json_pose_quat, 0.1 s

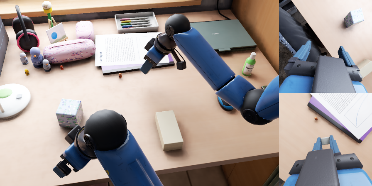R 636 -315 840, 42 2 -91, 5 -100 0, 29. L 552 122 912, 50 0 -87, 0 -100 0, 94. Camera 232 330 1512, 38 -57 -73, -82 -58 2
{"right": {"position": [0.636, -0.315, 0.840], "rotation": [0.004, -0.976, -0.027, -0.217], "gripper": 0.029}, "left": {"position": [0.552, 0.122, 0.912], "rotation": [0.000, -0.966, 0.002, -0.259], "gripper": 0.094}}

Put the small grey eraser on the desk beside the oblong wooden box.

{"right": {"position": [0.591, -0.297, 0.843], "rotation": [0.019, -0.972, -0.090, -0.217], "gripper": 0.001}, "left": {"rotation": [0.000, -0.966, 0.002, -0.260]}}
